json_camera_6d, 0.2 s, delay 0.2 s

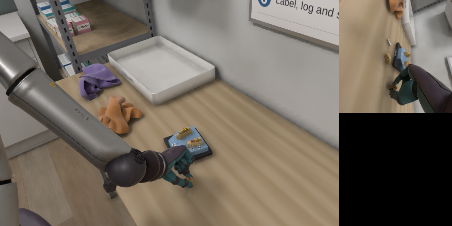R 48 170 729, 65 62 43, 6 -61 79, 3, tips 15 33 124, 16 58 126, 6 44 64, -10 42 58, -22 42 52. Camera 604, -12 -79 -60
{"arm": {"position": [0.048, 0.170, 0.729], "rotation": [-0.754, 0.488, 0.439, 0.064, -0.611, 0.789], "gripper": 0.003, "thumb": [0.015, 0.033, 0.124], "index": [0.016, 0.058, 0.126], "middle": [0.006, 0.044, 0.064], "ring": [-0.010, 0.042, 0.058], "little": [-0.022, 0.042, 0.052]}}

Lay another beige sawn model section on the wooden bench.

{"arm": {"position": [0.038, 0.175, 0.734], "rotation": [-0.756, 0.487, 0.438, 0.064, -0.610, 0.790], "gripper": 0.000, "thumb": [0.016, 0.041, 0.122], "index": [0.017, 0.051, 0.123], "middle": [0.006, 0.044, 0.064], "ring": [-0.011, 0.042, 0.057], "little": [-0.021, 0.041, 0.052]}}
